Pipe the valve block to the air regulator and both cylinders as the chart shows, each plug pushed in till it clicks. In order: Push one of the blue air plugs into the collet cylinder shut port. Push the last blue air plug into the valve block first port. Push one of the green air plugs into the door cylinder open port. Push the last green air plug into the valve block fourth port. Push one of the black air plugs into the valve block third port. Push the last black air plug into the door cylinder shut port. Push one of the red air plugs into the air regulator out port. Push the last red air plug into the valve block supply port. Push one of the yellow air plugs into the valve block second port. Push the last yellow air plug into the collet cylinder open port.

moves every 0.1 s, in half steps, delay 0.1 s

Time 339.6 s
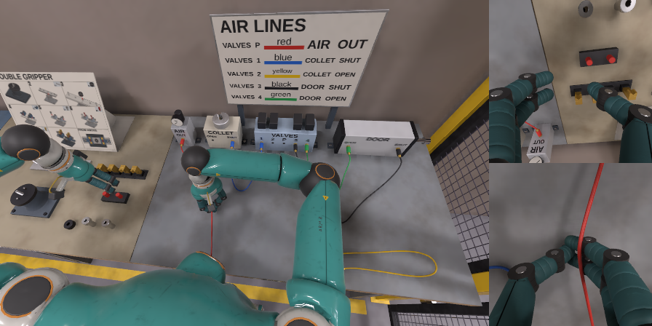C558 R460675319499599489406496466000t500496644i512502646m488502646e533627312 L385642326503599510404500530040t500529645i512472647m488472646e323590277

R510500494
R510498494499500498500
R511500491
R511500491
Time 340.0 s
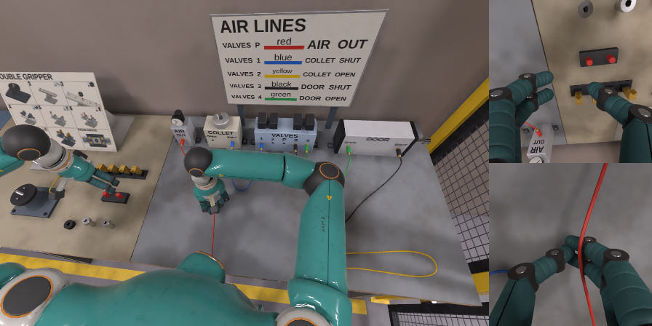C558 R463675317500599489406496466000t500496644i512502646m488502646e536625312 L385642326503599510404500530040t500529645i512472647m488472646e323590277

R510498494
R510498494
R510500494499500498500
R510500494
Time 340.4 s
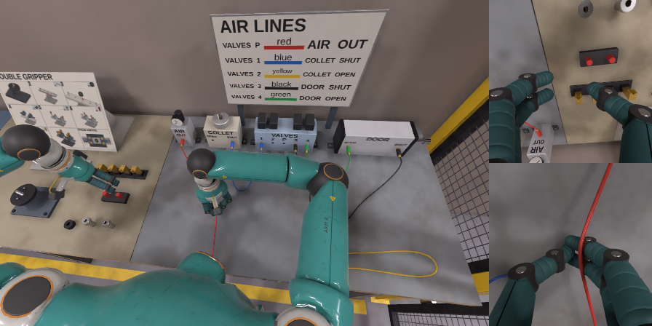C558 R465674316501599488406497466000t500496644i512502646m488502646e538625311 L385642326503599510404500530040t500529645i512472647m488472646e323590277

R510500494
R510500494
R509498492
R509498492499498498500
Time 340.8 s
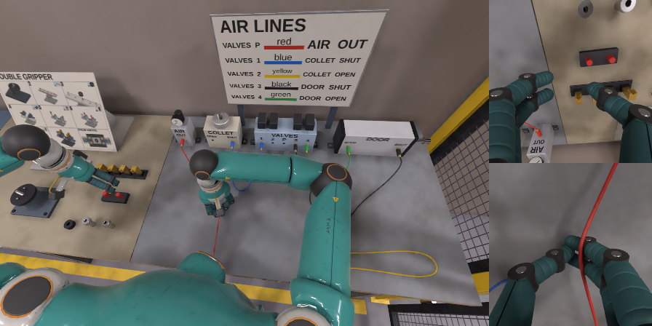C558 R467674315501599488406497466000t500496644i512502646m488502646e540625310 L385642326503599510404500530040t500529645i512472647m488472646e323590277

R512500493
R513500495
R510500494
R510498494497500499500
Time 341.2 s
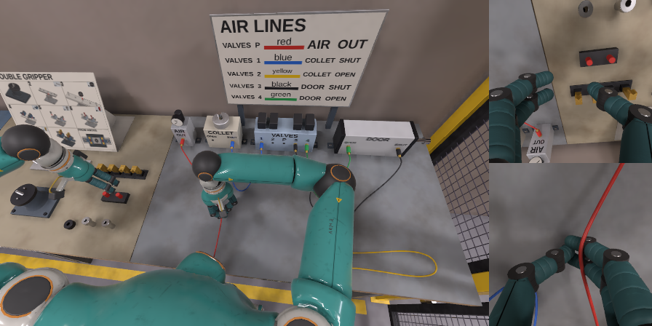C558 R469674314502599488406498465000t500496644i512502646m488502646e541625310 L385642326503599510404500530040t500529645i512472647m488472646e323590277

R510498494
R510500494
R510500494
R510498494
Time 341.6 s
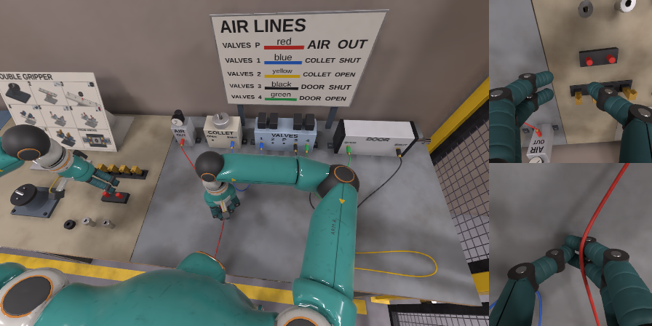C558 R472674313502599487406498466000t500496644i512502646m488502646e544625309 L385642326503599510404500530040t500529645i512472647m488472646e323590277

R509498492499500498500e509488500
R511500491e509484500
R512500493e510486497
R510500494e510488497
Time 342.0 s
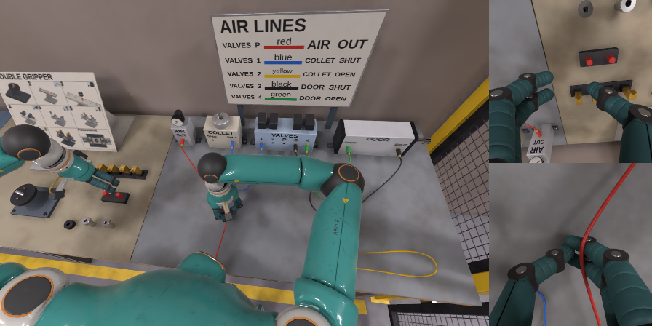C558 R473674311503599486406498466000t500496644i512502646m488502646e545623309 L385642326503599510404500530040t500529645i512472647m488472646e323590277

R510498494e510488497
R512500493499498498500e510490497
R512498493
R510500494
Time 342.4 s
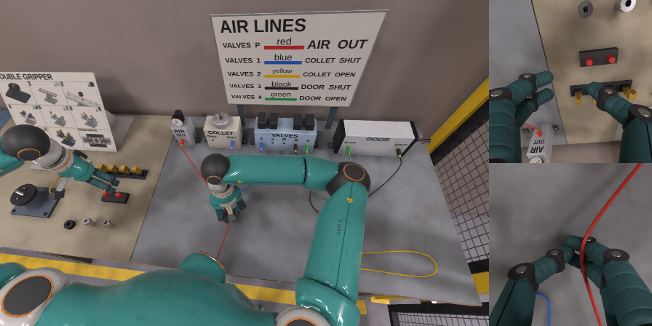C558 R476674310504599486406499465000t500496644i512502646m488502646e547621308 L385642326503599510404500530040t500529645i512472647m488472646e323590277

R510500494
R510500494
R512498493499500498500
R512498493
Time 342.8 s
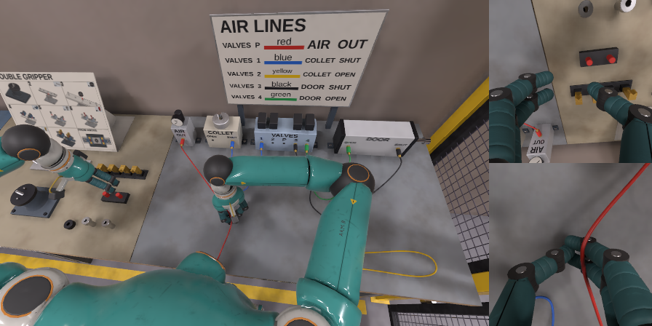C558 R478674309505599485406499465000t500496644i512502646m488502646e549620307 L385642326503599510404500530040t500529645i512472647m488472646e323590277

R510500494
R510500494
R510500494
R512498493499500498500
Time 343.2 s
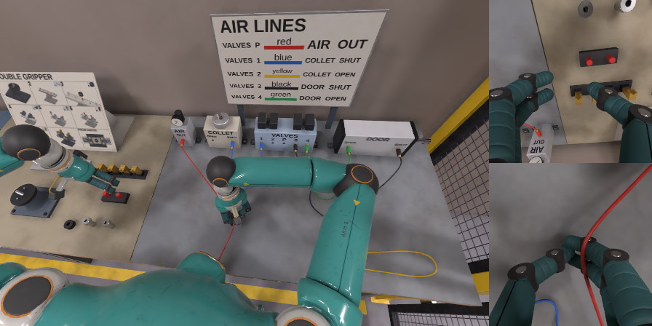C558 R480674308505599485406500465000t500496644i512502646m488502646e551620306 L385642326503599510404500530040t500529645i512472647m488472646e323590277

R512498493
R512500493
R512500493
R512500493
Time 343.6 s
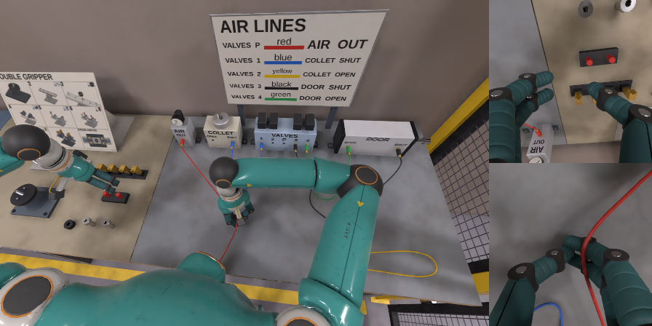C558 R482673307506599485406500465000t500496644i512502646m488502646e552620305 L385642326503599510404500530040t500529645i512472647m488472646e323590277

R512500493
R512500493
R511500491
R511500491
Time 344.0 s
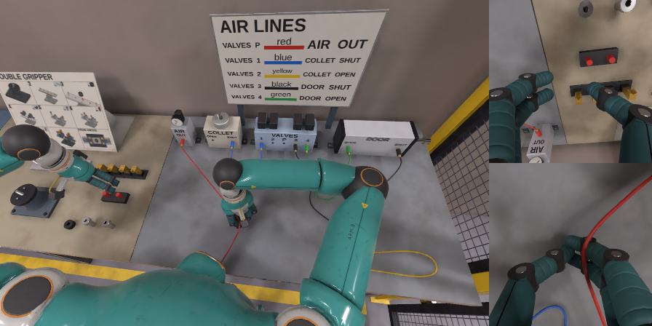C558 R484673305506599485406500465000t500496644i512502646m488502646e555620304 L385642326503599510404500530040t500529645i512472647m488472646e323590277

R512498493
R512498493
R512500493
R512500493
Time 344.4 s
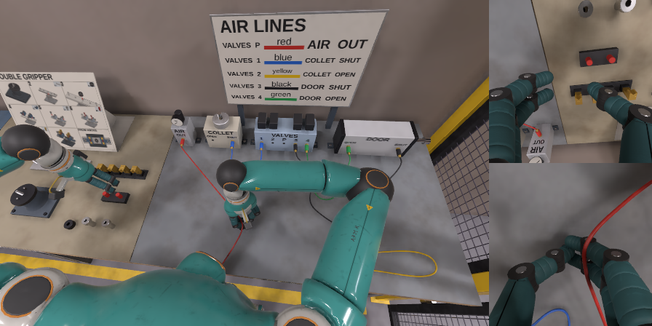C558 R486673304506599485406500465000t500496644i512502646m488502646e557619303 L385642326503599510404500530040t500529645i512472647m488472646e323590277

R512500493
R512500493
R512500493
R510498494
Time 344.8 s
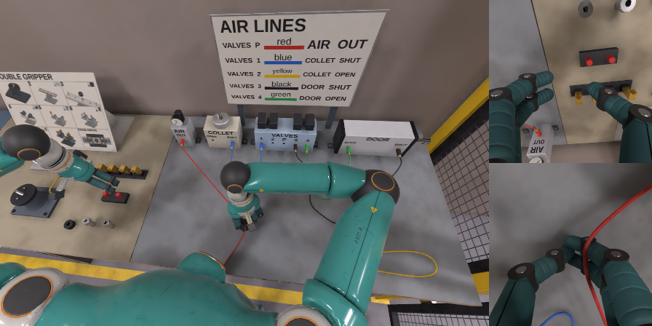C558 R489673303506599485406500465000t500496644i512502646m488502646e560619301 L385642326503599510404500530040t500529645i512472647m488472646e323590277

R512498493
R512500493
R512500493
R513500495
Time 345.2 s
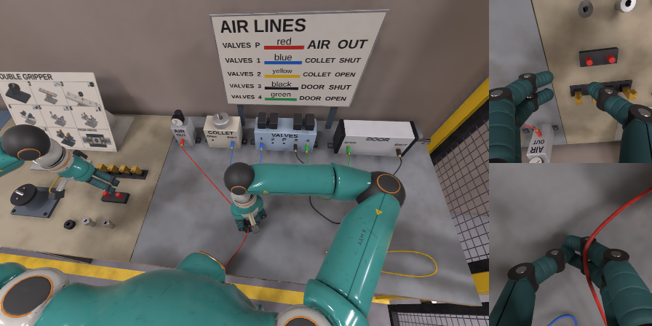C558 R491673302506599485406500465000t500496644i512502646m488502646e561619300 L385642326503599510404500530040t500529645i512472647m488472646e323590277

R513500495
R512500493
R512500493
R512500493
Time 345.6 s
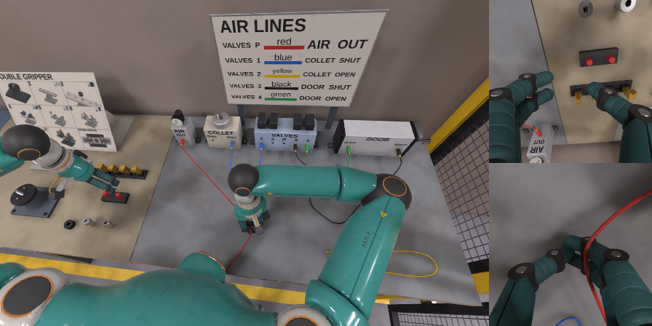C558 R493673301506599485406500465000t500496644i512502646m488502646e564619298 L385642326503599510404500530040t500529645i512472647m488472646e323590277

R512500493
R512500493
R512498493
R512498493
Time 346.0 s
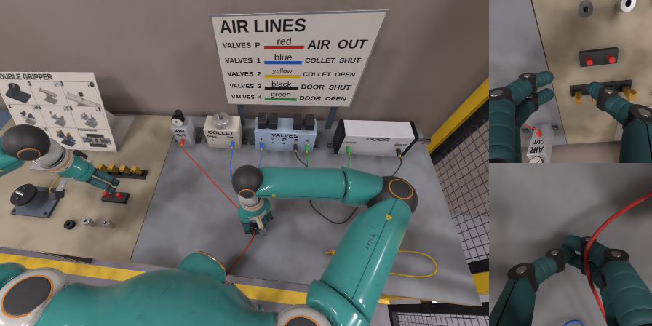C558 R495673300506599485406500465000t500496644i512502646m488502646e565618297 L385642326503599510404500530040t500529645i512472647m488472646e323590277

R512500493
R512500493
R513500495
R513500495
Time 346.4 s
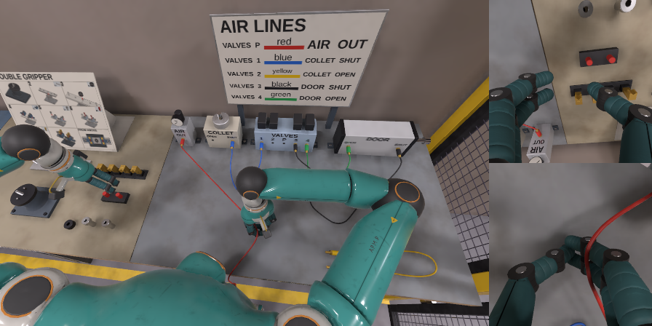C558 R498672299506599485406500465000t500496644i512502646m488502646e568618295 L385642326503599510404500530040t500529645i512472647m488472646e323590277

R510500494
R510500494
R512498493
R512498493
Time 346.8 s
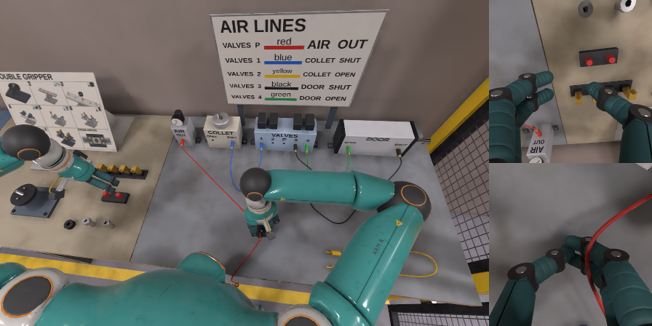C558 R500672298506599485406500465000t500496644i512502646m488502646e570617292 L385642326503599510404500530040t500529645i512472647m488472646e323590277

R512500493
R512500493
R513500495
R511500496
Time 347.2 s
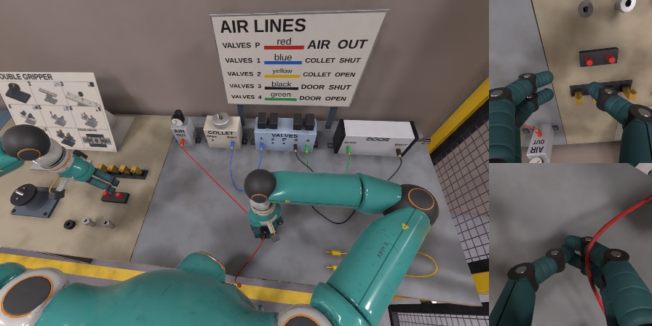C558 R503672297506599485406500465000t500496644i512502646m488502646e572617290 L385642326503599510404500530040t500529645i512472647m488472646e323590277

R510500494
R512500493
R512500493
R512500493
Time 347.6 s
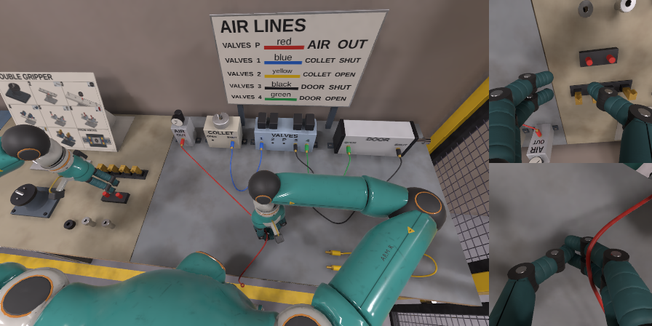C558 R505672295506599485406500465000t500496644i512502646m488502646e574616288 L385642326503599510404500530040t500529645i512472647m488472646e323590277

R512500493
R513498495
R511498496
R511500496
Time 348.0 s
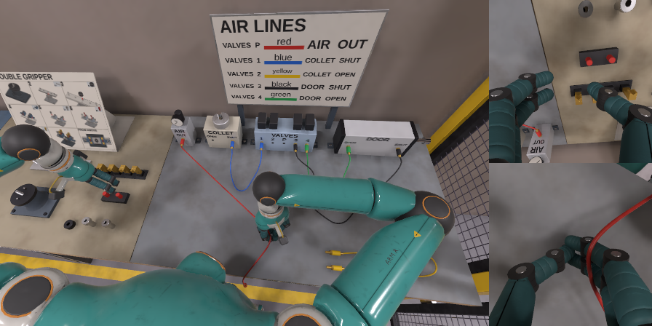C558 R507672295506599485406500465000t500496644i512502646m488502646e576616286 L385642326503599510404500530040t500529645i512472647m488472646e323590277

R511500496
R513500495
R512500493
R512500493
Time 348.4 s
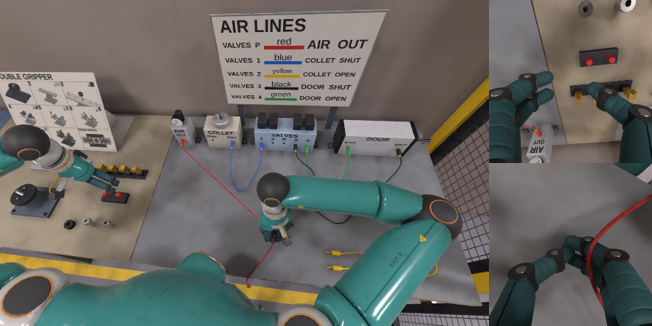C558 R509672294506599485406500465000t500496644i512502646m488502646e578615283 L385642326503599510404500530040t500529645i512472647m488472646e323590277

R513500495
R513500495
R511498496
R511498496
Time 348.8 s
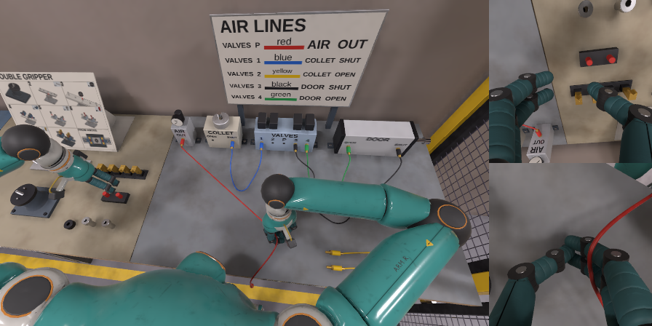C558 R512672293506599485406500465000t500496644i512502646m488502646e580614281 L385642326503599510404500530040t500529645i512472647m488472646e323590277

R513500495
R513500495
R513500495
R513500495
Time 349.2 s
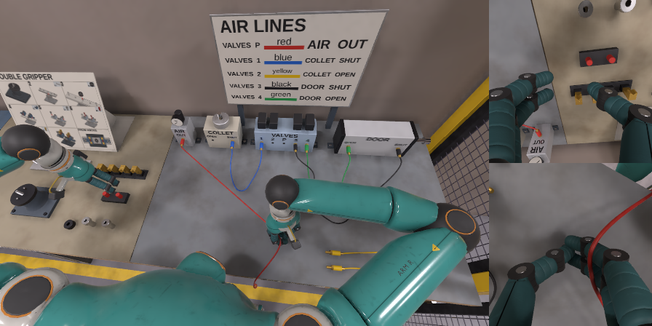C558 R514672292506599485406500465000t500496644i512502646m488502646e581613279 L385642326503599510404500530040t500529645i512472647m488472646e323590277

R511500496
R511500496
R512498493
R512498493
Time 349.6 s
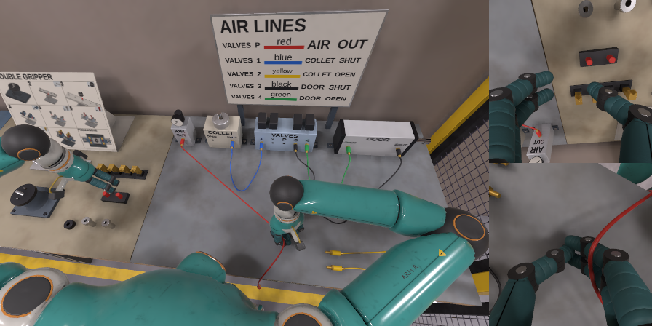C558 R516672291506599485406500465000t500496644i512502646m488502646e583612275 L385642326503599510404500530040t500529645i512472647m488472646e323590277

R511500496
R511500496
R513500495
R513500495
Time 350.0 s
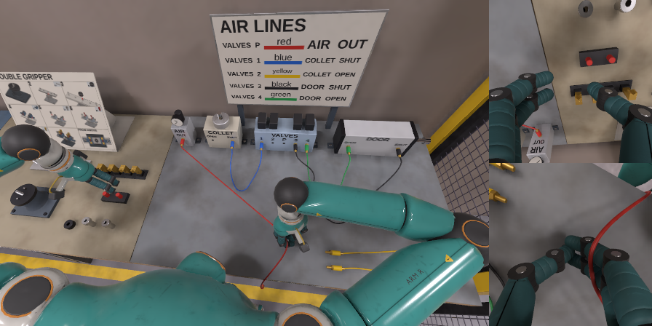C558 R518672290506599485406500465000t500496644i512502646m488502646e585612273 L385642326503599510404500530040t500529645i512472647m488472646e323590277

R513500495
R513500495
R513500495
R513498495
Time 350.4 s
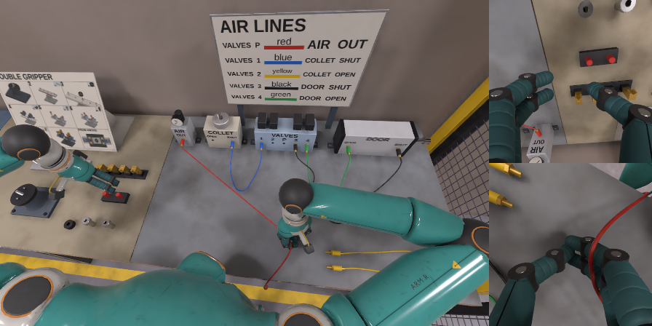C558 R521672289506599485406500465000t500496644i512502646m488502646e586611270 L385642326503599510404500530040t500529645i512472647m488472646e323590277

R513498495
R511500496
R512500498
R514500497
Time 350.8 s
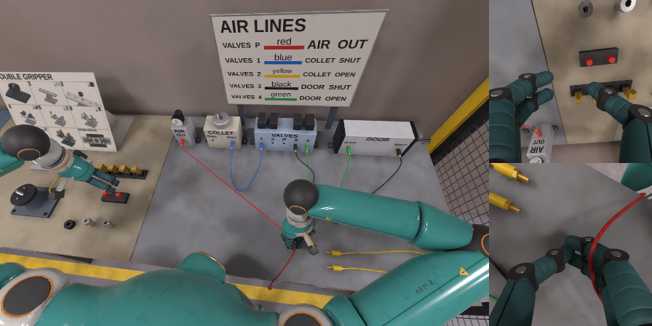C558 R523671289506599485406500465000t500496644i512502646m488502646e587609267 L385642326503599510404500530040t500529645i512472647m488472646e323590277

R513500495
R513500495
R513498495
R511498496
